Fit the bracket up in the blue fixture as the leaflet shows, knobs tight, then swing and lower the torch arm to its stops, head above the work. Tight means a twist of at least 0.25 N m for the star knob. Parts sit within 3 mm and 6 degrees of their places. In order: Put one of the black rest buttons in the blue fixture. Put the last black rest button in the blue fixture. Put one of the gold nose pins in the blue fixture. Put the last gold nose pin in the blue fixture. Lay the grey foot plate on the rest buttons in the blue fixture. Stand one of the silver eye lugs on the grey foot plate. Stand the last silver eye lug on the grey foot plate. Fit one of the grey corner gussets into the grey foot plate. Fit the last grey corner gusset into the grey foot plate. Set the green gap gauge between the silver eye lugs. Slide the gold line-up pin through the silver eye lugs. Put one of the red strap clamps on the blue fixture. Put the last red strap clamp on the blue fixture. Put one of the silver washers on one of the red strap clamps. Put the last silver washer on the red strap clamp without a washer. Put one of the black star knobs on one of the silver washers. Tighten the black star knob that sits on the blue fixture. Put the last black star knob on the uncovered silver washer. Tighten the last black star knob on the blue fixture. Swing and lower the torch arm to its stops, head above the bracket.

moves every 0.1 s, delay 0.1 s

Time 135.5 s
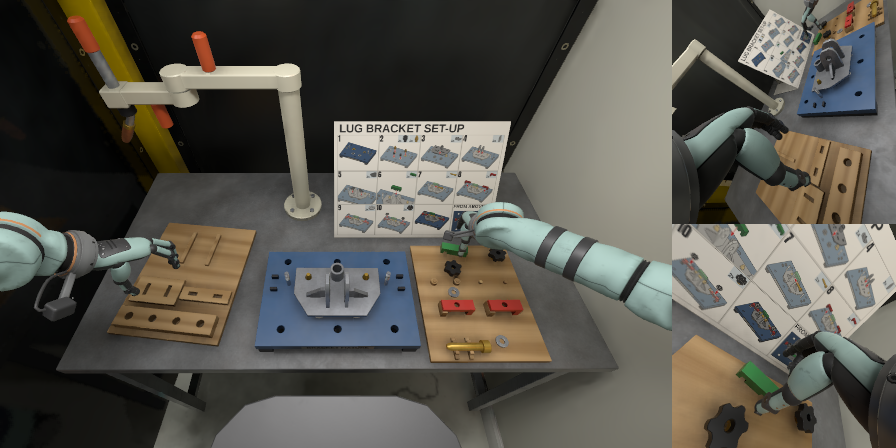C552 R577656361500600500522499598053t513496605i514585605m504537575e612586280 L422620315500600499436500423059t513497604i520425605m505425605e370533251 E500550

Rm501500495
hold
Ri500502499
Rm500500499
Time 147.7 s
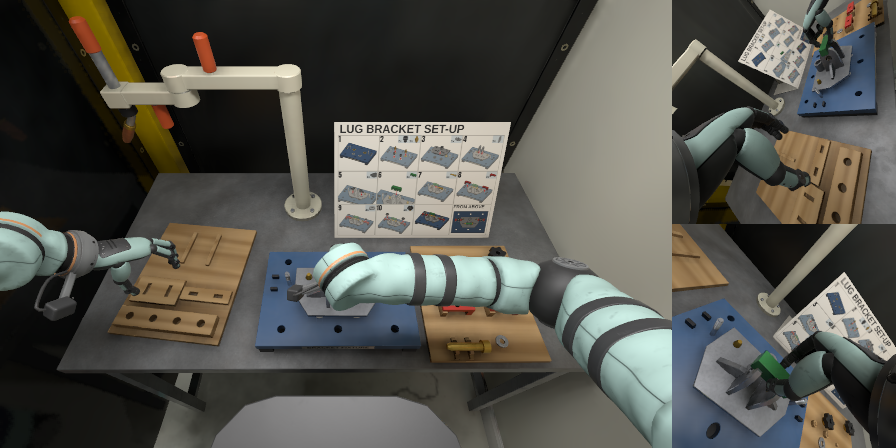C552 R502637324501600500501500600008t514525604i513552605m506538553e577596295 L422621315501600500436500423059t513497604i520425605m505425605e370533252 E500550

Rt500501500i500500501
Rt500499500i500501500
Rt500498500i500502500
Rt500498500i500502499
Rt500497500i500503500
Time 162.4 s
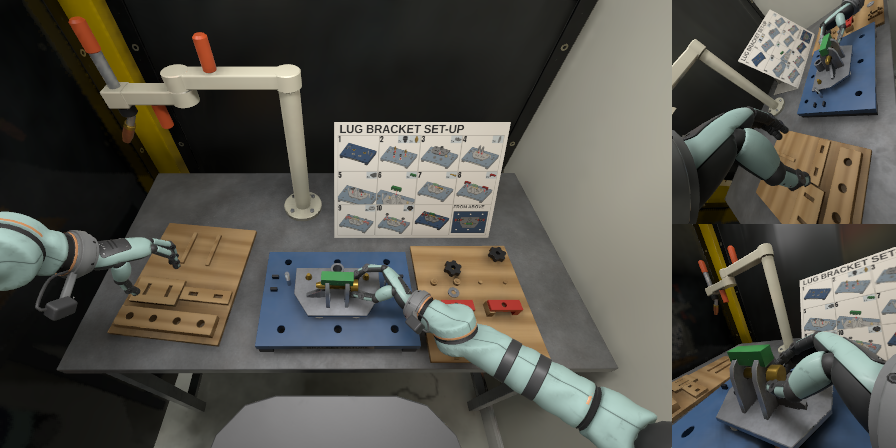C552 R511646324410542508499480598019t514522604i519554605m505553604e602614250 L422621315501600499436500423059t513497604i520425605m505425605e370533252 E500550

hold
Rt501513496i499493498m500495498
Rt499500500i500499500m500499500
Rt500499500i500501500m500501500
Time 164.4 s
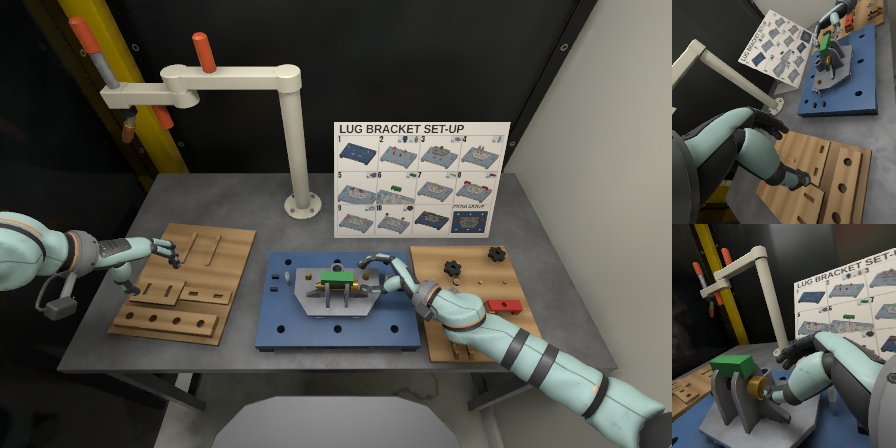C552 R516645329410542508499480598034t513516605i520563605m505563605e604612252 L422621315500600499436500423059t513497604i520425605m505425605e370533252 E500550

R496497500
R498498499
hold
hold
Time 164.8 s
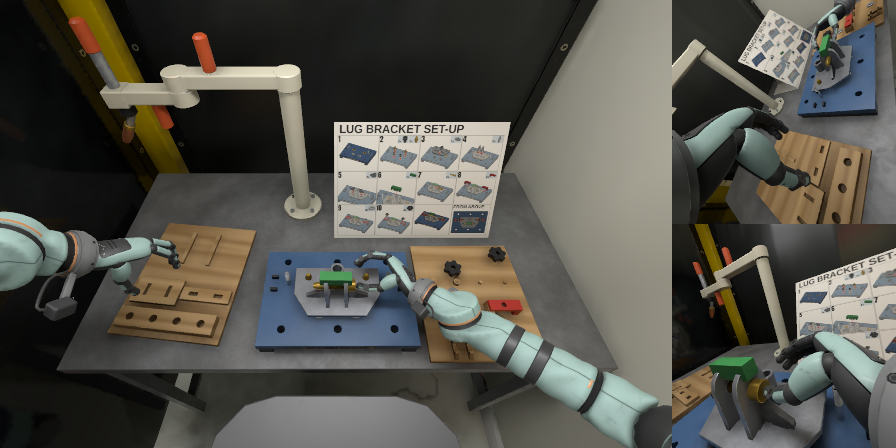C552 R514644330410542508499480598034t513516605i520563605m505563605e603612254 L422621315500600500436500423059t513497604i520425605m505425605e370533252 E500550

R506497499
R511495499
R512495499
R511493499500500500500
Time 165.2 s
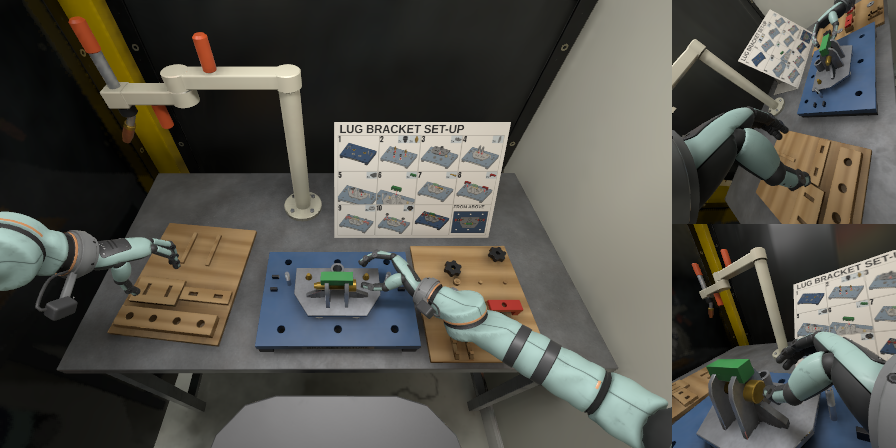C552 R517643330410542508499480598034t513516605i520563605m505563605e605611253 L422621315501600499436500423059t513497604i520425605m505425605e370533252 E500550

R507484499
R502473499
R501461499
R500454499
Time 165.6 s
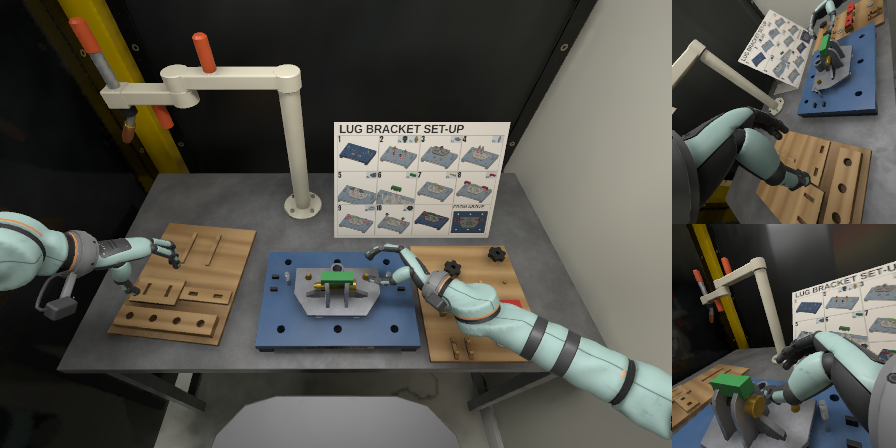C552 R519635330410542508499480598034t513516605i520563605m505563605e611605256 L422621315500600499436500423059t513497604i520425605m505425605e370533252 E500550

R500460498
R500472498
R500484499
hold
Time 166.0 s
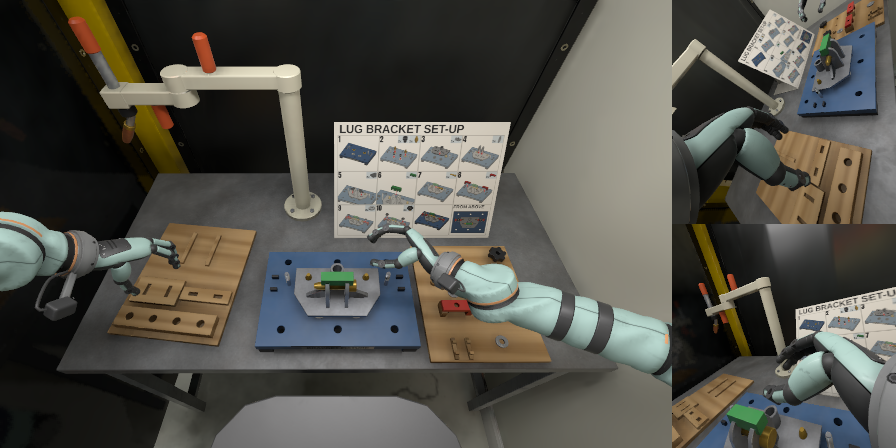C552 R519620329410542508499480598034t513516605i520563605m505563605e619592264 L422621315501600499436500423059t513497604i520425605m505425605e370533252 E500550

hold
R501499499
hold
R501499500501500499500
R502500502502501497500e500500501
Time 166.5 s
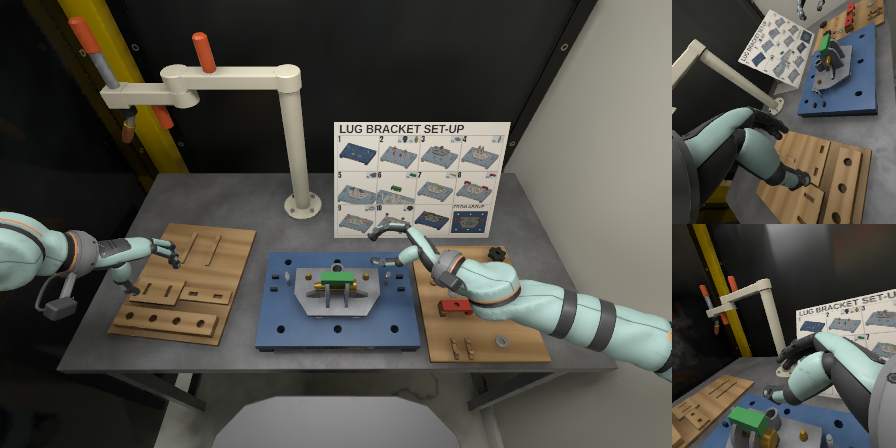C552 R519620330410542508499480598034t513516605i520563605m505563605e619591264 L422621315500600499436500423059t513497604i520425605m505425605e370533252 E500550

R504500506503502494500e499501501
R507501509505503492500
R510503512507504488500e500497504
R512505515508504484500e499497506
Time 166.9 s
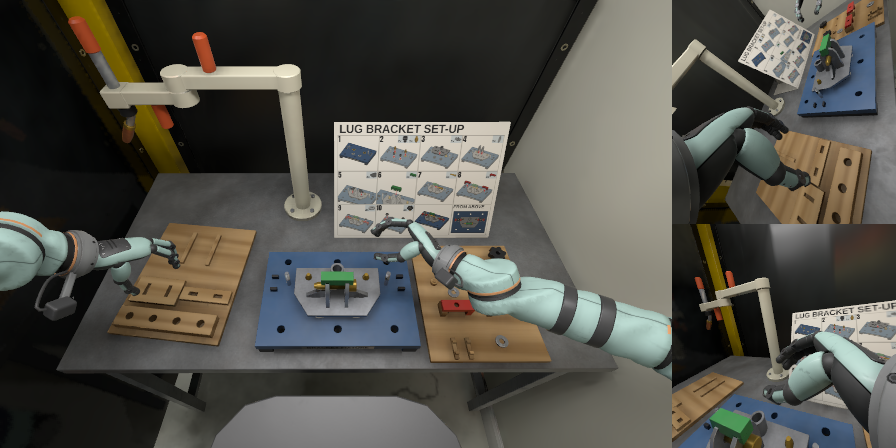C552 R522621333415551514500473596034t513516605i520563605m505563605e619591265 L422621315501600499436500423059t513497604i520425605m505425605e370533252 E500550

R514506517509503481500e499497506
R517508517508503478500e499496507
R520510517507502473500e499495508
R522511515506499469500e499494509
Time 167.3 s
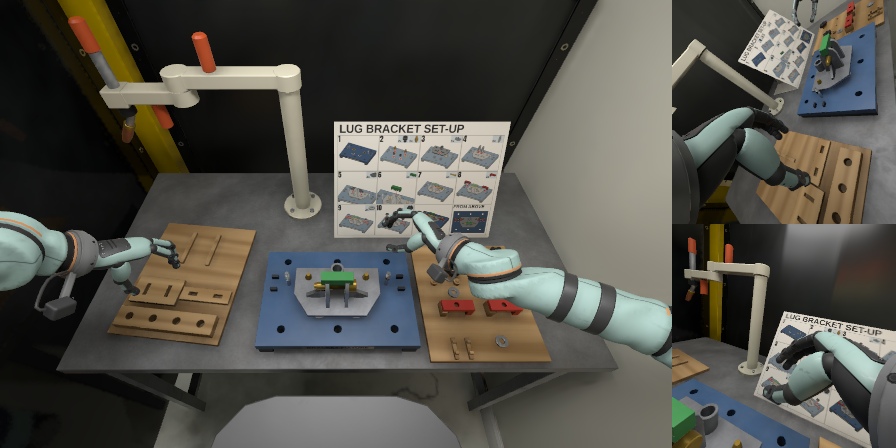C552 R529625342436572525494462592034t513516605i520563605m505563605e618590267 L422620315500600499436500423059t513497604i520425605m505425605e370533252 E500550

R523513512504496467500e499494509
R525514508501493465500e499493509
R526513503498488463500e498493510
R525512498496482462500e498492510
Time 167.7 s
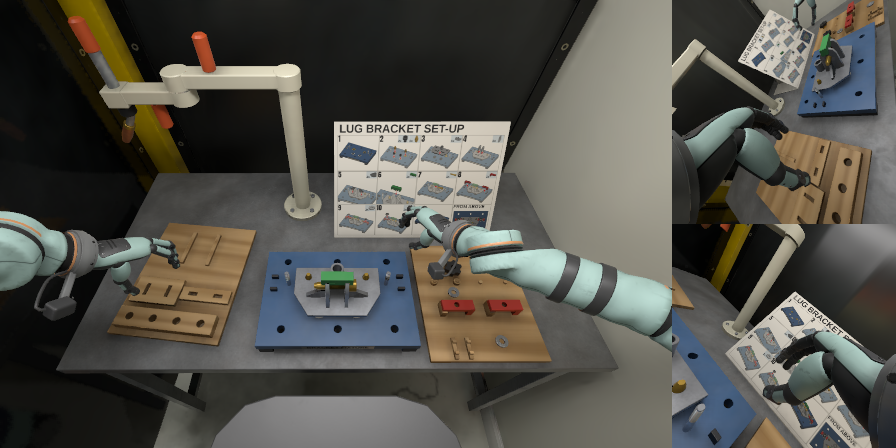C552 R541633347477594526468468589034t513516605i520563605m505563605e618587271 L422620315500600500436500423059t513497604i520425605m505425605e370533252 E500550

R524512492493476463500e498491511
R524510488489471463500e497490513
R525511483485465465500e496489515
R526511478481459467500e496487515
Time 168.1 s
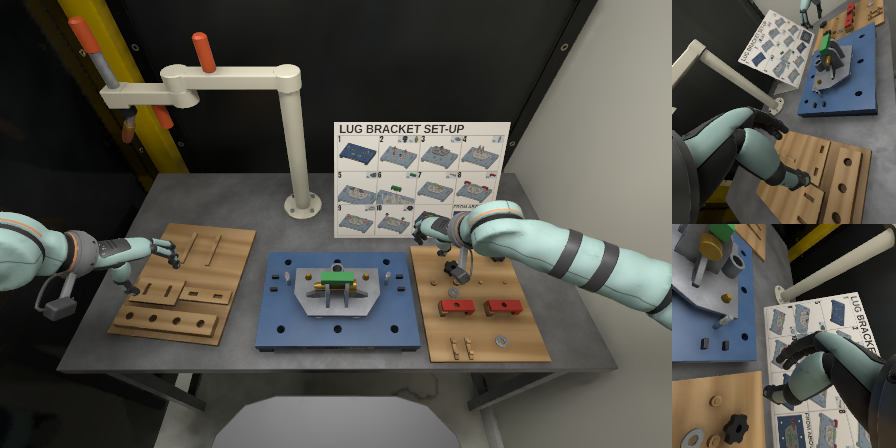C552 R553639343525596515427508568034t513516605i520563605m505563605e617584275 L422621315500600499436500423059t513497604i520425605m505425605e370533252 E500550

R526508475478454471500e495486516
R525503475476451477500e495485517
R523498477474450484500e494484517
R519492480474450492500
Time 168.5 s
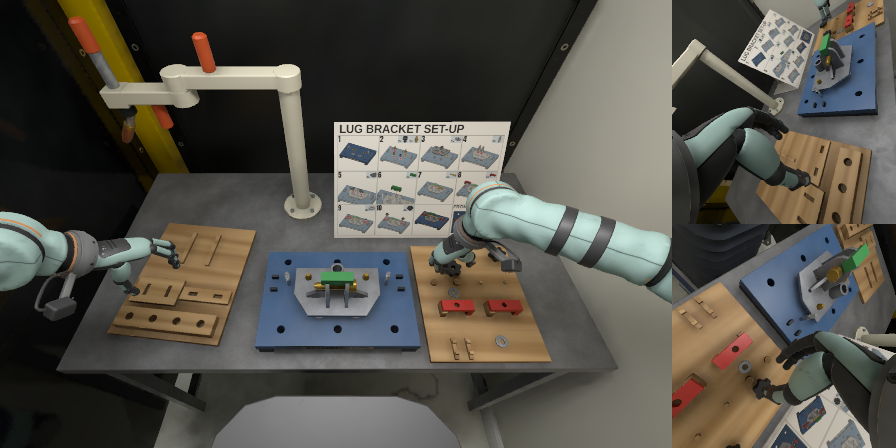C552 R565642332552584515415553497034t513516605i520563605m505563605e616577281 L422621315500600499436500423059t513497604i520425605m505425605e370533252 E500550

R515488482475451498500
R512487485476454504500
R509486488478458508500e495485512
R506486490480463511500e495486511
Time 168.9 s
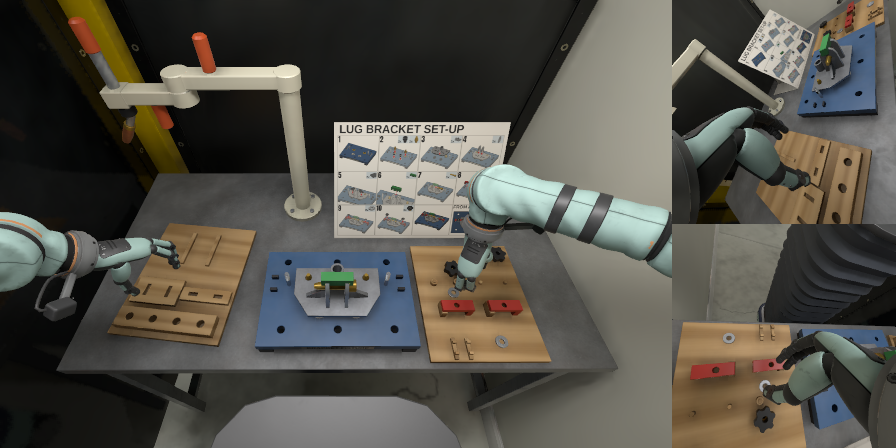C552 R571637325538591518446538425034t513516605i520563605m505563605e614572287 L422621315500600499436500423059t513497604i520425605m505425605e370533252 E500550

R504486492483468513500e495488509
R502487493486472514500e496490507
R501488494488477513500e496493506
R500490496491482511500e497494505
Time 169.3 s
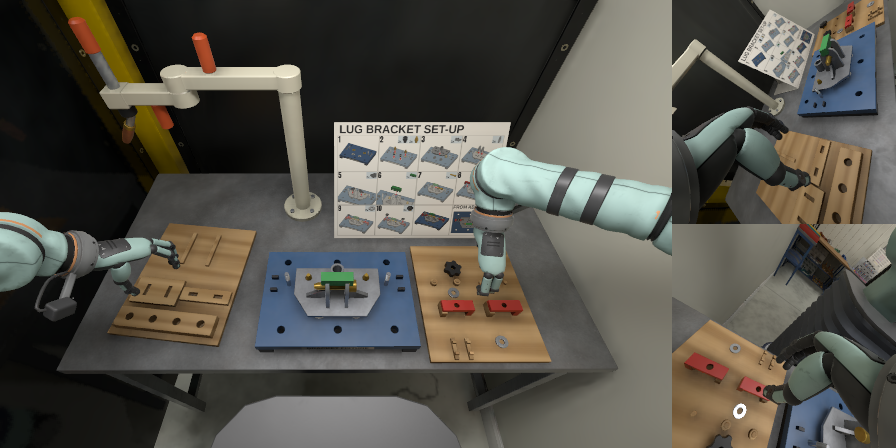C552 R571632322512599508484509402034t513516605i520563605m505563605e612566290 L422621315500600499436500423059t513497604i520425605m505425605e370533251 E500550

R500492497494487508500e498496503
R500495497496492505500e498497503
R500497498498497503500
hold
